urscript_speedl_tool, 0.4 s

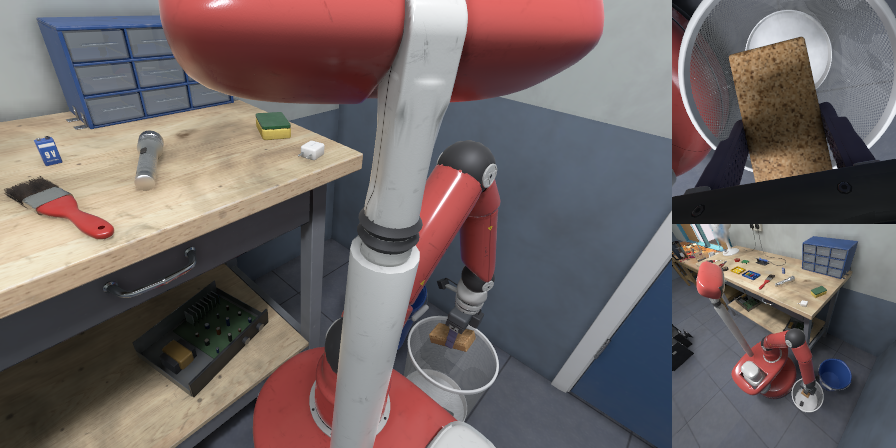R 382 810 650, 0 100 -1, 66 1 75, 61. Camera 1168, 3 57 82, 100 -6 0

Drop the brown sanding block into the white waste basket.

speedl(in_tool([0.002, 0.002, 0.221, 0.00, 0.00, 0.00]), a=5)
rq_move(142)
